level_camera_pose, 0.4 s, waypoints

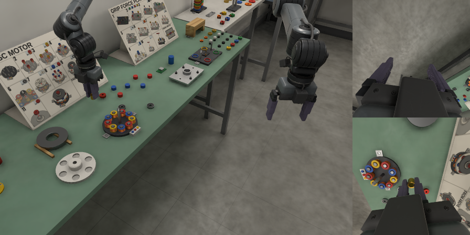R -309 675 914, 0 100 -1, -92 0 39, 19. L 353 561 675, 0 100 0, -100 0 0, 94. Base. Camera 788, 2 65 76, 100 -3 0
R423669478500600499408500539019 L588640419500600500400500500094 B500500500

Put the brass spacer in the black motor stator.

R448666466500600500408500539014
